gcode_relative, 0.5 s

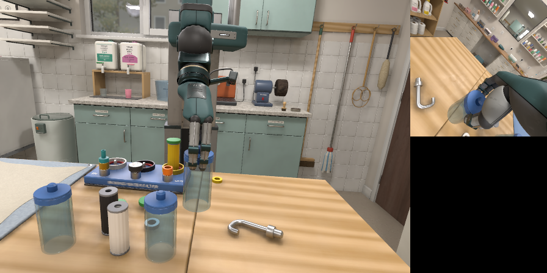R 703 -7 167, -1 0 -100, 100 -3 -1, 50, tips 15 13 124, 21 78 125, 4 77 125. Base. Camera 1137 -35 325, -96 9 -26, 8 100 5

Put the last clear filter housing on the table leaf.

G91 G1 X38.1 Y8.7 Z-57.4 A0.0 B0.2 C0.8 S34.6
